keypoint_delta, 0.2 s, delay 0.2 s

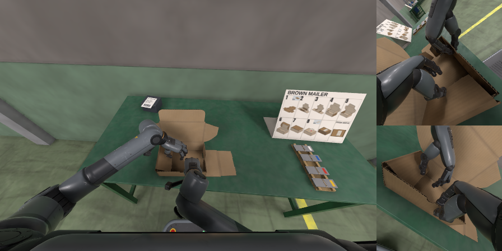R 5 606 230, 0 100 3, 2 -3 100, 0, tips 17 37 123, 24 50 124, 6 52 124, -13 51 121. L -71 603 313, -6 100 0, -100 -6 1, 42, tips 18 -27 123, 27 -82 126, 6 -88 125, -17 -91 121. Base. Head 0 49. Camera 667, 0 75 66, 100 0 0

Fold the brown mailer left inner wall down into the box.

R501505501501499498501500498t505526489i498479488m500497499r500497499 L480462499484504499544497498t499525500i501492499m500498500r500500500 B500500500 E499500
